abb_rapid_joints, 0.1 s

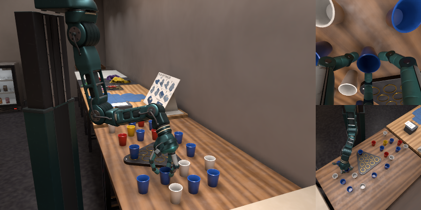R joints 10 5 101 -19 -71 -151, 459 -97 837, 0 0 -100, -79 62 0, 48, tips 0 -32 152, 28 16 152, -28 16 152. Torso joints 730. Base. Camera 621 -944 1352, -22 94 -27, 97 23 1
MoveAbsJ [9.6,5.5,100.8,-18.8,-71.1,-150.9], vmax, fine, tool0;
g_MoveTo 48.3;
Set_thumb [0.0,-32.2,152.2];
Set_index [28.3,16.3,152.5];
Set_middle [-28.1,16.2,152.3];
Set_torso [730.1];
Set_base [0.0,0.0,0.0];

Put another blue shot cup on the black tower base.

g_MoveTo 41.1;
Set_thumb [0.0,-28.2,151.2];
Set_index [22.3,13.3,150.5];
Set_middle [-23.1,13.2,150.3];
Set_base [0.1,0.0,0.0];
